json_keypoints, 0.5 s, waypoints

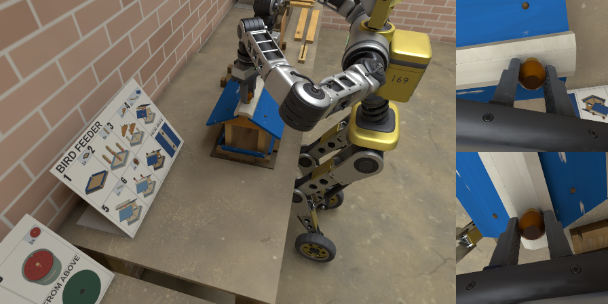R 378 87 256, 0 0 -100, 100 -2 0, 29. L 360 275 254, 0 0 -100, 28 96 0, 29. Base. Camera 136 1004 794, 26 -64 -72, -93 -37 0
{"right": {"points": [377.6, 87.0, 376.3, 353.5, 87.6, 256.3, 402.1, 86.9, 256.3]}, "left": {"points": [359.5, 274.6, 373.8, 366.4, 298.4, 253.9, 352.8, 251.7, 253.7]}, "base": [0.0, 0.0, 0.000]}

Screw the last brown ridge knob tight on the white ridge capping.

{"right": {"points": [377.5, 86.4, 376.0, 350.0, 97.3, 256.1, 404.6, 75.8, 256.0]}, "left": {"points": [359.2, 274.6, 374.3, 377.3, 298.8, 254.4, 341.5, 251.2, 254.2]}, "base": [-0.2, -0.1, 0.000]}
